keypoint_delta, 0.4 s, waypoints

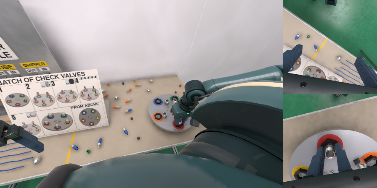R 188 468 279, 0 100 0, -98 0 -21, 24. L -295 269 59, 0 100 0, -83 0 -56, 110. Base. Head -34 45. Camera 535, 0 70 71, 100 0 0

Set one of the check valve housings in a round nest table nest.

R500501500514501503486501497 B500500500
